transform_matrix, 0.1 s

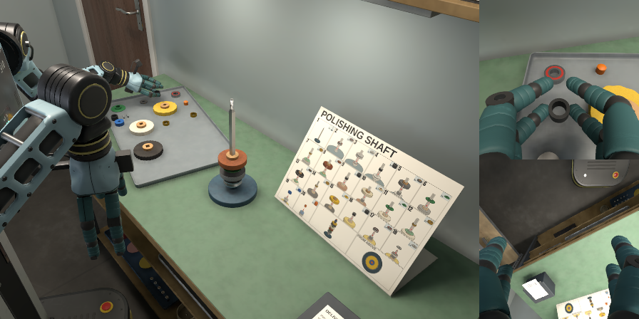R 339 -331 353, 0 0 -100, 0 100 0, 112, tips 19 -66 131, 19 66 131, -19 66 131, -19 -66 131. L 418 703 58, 84 22 -50, 25 -97 0, 13, tips 19 15 131, 19 -14 131, -19 -18 132, -19 19 132. Base. Camera 453 -816 812, 16 78 -60, 98 -20 0
right matrix: -1.000 0.000 -0.002 0.339 0.000 1.000 -0.001 -0.331 0.002 -0.001 -1.000 0.353; gripper: 0.112; thumb: 0.019 -0.066 0.131; index: 0.019 0.066 0.131; middle: -0.019 0.066 0.131; ring: -0.019 -0.066 0.131
left matrix: 0.486 0.250 0.838 0.418 0.126 -0.968 0.216 0.703 0.865 0.001 -0.502 0.058; gripper: 0.013; thumb: 0.019 0.015 0.131; index: 0.019 -0.014 0.131; middle: -0.019 -0.018 0.132; ring: -0.019 0.019 0.132
base: 0.000 0.000 0.000

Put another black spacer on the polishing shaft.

right matrix: -1.000 0.000 -0.002 0.339 0.000 1.000 0.000 -0.331 0.002 0.000 -1.000 0.353
left matrix: 0.491 0.216 0.844 0.423 0.109 -0.976 0.186 0.668 0.864 0.001 -0.503 0.090; gripper: 0.015; thumb: 0.019 0.016 0.131; index: 0.019 -0.015 0.131; middle: -0.019 -0.013 0.131; ring: -0.019 0.014 0.131
